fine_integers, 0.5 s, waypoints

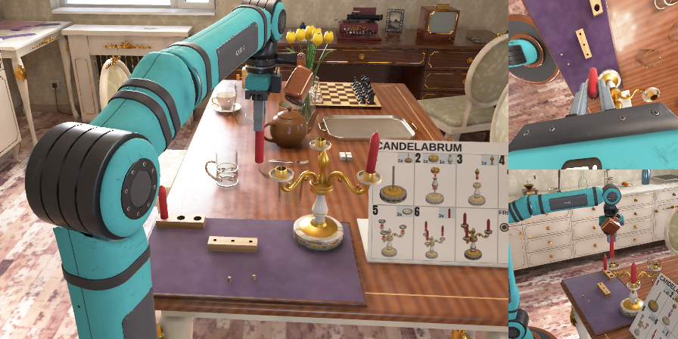R 467 -358 342, 1 1 -100, 87 -50 0, 19. Camera -440 -2 730, 83 -31 -46, -35 -94 0
46726,-35809,34179,-27160,-15747,-169,1912

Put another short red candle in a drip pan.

43174,-39794,34266,-27193,-15746,-16,25
